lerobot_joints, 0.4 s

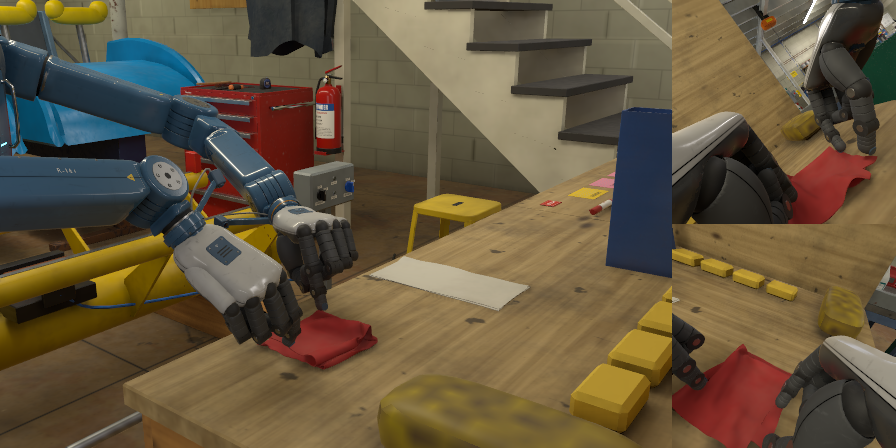R joints 64 74 -83 123 32 -68 113, 686 -404 893, 24 25 -94, 72 -69 0, 20, tips 21 38 176, 26 95 178, 5 62 105, -14 57 94, -30 56 85. L joints 70 12 -93 79 52 -7 21, 771 -307 903, 23 -54 -81, -32 74 -59, 0, tips 30 -63 114, 24 -68 177, 9 -62 106, -14 -57 94, -32 -55 85. Torso joints 380. Camera 681 -1382 1345, 10 96 -28, 99 -11 -1
{"right_j1.pos": 64.3, "right_j2.pos": 73.7, "right_j3.pos": -82.9, "right_j4.pos": 122.7, "right_j5.pos": 32.3, "right_j6.pos": -68.2, "right_j7.pos": 113.3, "right_grip.pos": 14, "right_thumb_x.pos": 21.5, "right_thumb_y.pos": 37.6, "right_thumb_z.pos": 176.4, "right_index_x.pos": 26.3, "right_index_y.pos": 94.8, "right_index_z.pos": 177.7, "right_middle_x.pos": 4.9, "right_middle_y.pos": 62.2, "right_middle_z.pos": 105.2, "right_ring_x.pos": -14.1, "right_ring_y.pos": 57.1, "right_ring_z.pos": 94.0, "right_little_x.pos": -30.3, "right_little_y.pos": 55.6, "right_little_z.pos": 85.1, "left_j1.pos": 70.4, "left_j2.pos": 11.5, "left_j3.pos": -93.0, "left_j4.pos": 78.6, "left_j5.pos": 52.1, "left_j6.pos": -6.6, "left_j7.pos": 21.0, "left_grip.pos": 0, "left_thumb_x.pos": 29.6, "left_thumb_y.pos": -62.6, "left_thumb_z.pos": 113.9, "left_index_x.pos": 24.3, "left_index_y.pos": -68.4, "left_index_z.pos": 177.0, "left_middle_x.pos": 8.8, "left_middle_y.pos": -61.6, "left_middle_z.pos": 105.6, "left_ring_x.pos": -14.5, "left_ring_y.pos": -57.0, "left_ring_z.pos": 93.9, "left_little_x.pos": -31.5, "left_little_y.pos": -54.7, "left_little_z.pos": 84.9, "t1.pos": 379.7}

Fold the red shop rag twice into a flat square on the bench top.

{"right_j1.pos": 64.1, "right_j2.pos": 73.3, "right_j3.pos": -82.9, "right_j4.pos": 122.4, "right_j5.pos": 31.9, "right_j6.pos": -68.1, "right_j7.pos": 113.5, "right_grip.pos": 15, "right_thumb_x.pos": 21.5, "right_thumb_y.pos": 37.6, "right_thumb_z.pos": 176.4, "right_index_x.pos": 27.2, "right_index_y.pos": 94.8, "right_index_z.pos": 177.7, "right_middle_x.pos": 3.1, "right_middle_y.pos": 62.2, "right_middle_z.pos": 105.2, "right_ring_x.pos": -14.2, "right_ring_y.pos": 56.5, "right_ring_z.pos": 93.5, "right_little_x.pos": -30.0, "right_little_y.pos": 55.4, "right_little_z.pos": 85.4, "left_j1.pos": 70.5, "left_j2.pos": 11.5, "left_j3.pos": -93.1, "left_j4.pos": 78.6, "left_j5.pos": 52.3, "left_j6.pos": -6.6, "left_j7.pos": 21.1, "left_grip.pos": 0, "left_thumb_x.pos": 29.6, "left_thumb_y.pos": -62.7, "left_thumb_z.pos": 113.6, "left_index_x.pos": 24.2, "left_index_y.pos": -68.2, "left_index_z.pos": 177.1, "left_middle_x.pos": 8.8, "left_middle_y.pos": -61.6, "left_middle_z.pos": 105.6, "left_ring_x.pos": -14.5, "left_ring_y.pos": -57.1, "left_ring_z.pos": 93.8, "left_little_x.pos": -31.4, "left_little_y.pos": -54.7, "left_little_z.pos": 84.8, "t1.pos": 379.7}
